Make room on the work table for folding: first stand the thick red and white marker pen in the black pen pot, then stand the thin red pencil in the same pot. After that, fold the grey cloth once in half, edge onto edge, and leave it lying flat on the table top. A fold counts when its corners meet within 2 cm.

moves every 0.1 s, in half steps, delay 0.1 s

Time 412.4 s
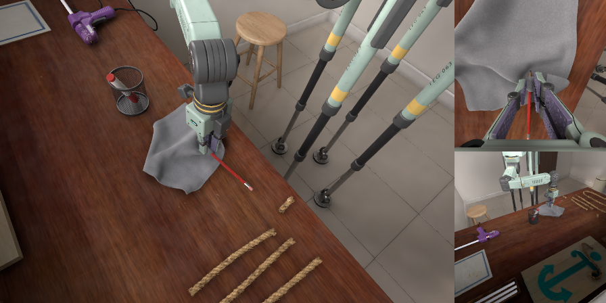C557 R502632338500600500569500572014e487579426

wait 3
R498512500
R498516500
R500518500
hold
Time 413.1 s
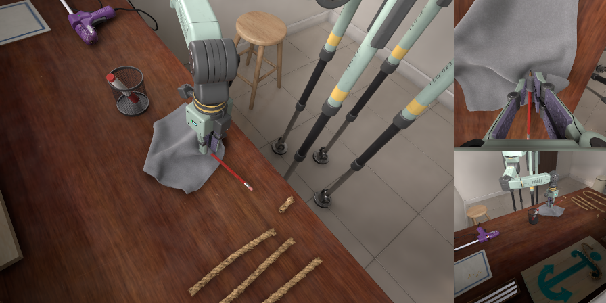C557 R502633338500600499569500572014e487579426

R498520500
hold
R498522500
hold
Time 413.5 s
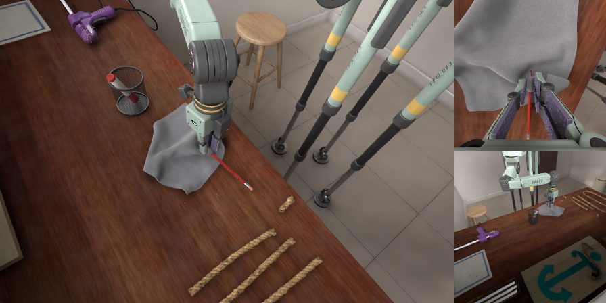C557 R502633338500600499569501572014e487579427

hold
R500522500502500500497
R500522500502500500509
hold
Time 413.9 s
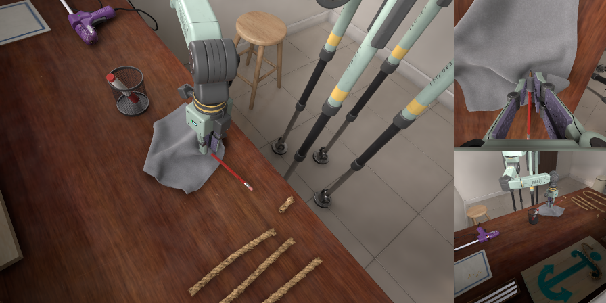C557 R502633338500600499569500572013e487579427

R498520498502502500490
hold
R498522500500500500514
hold
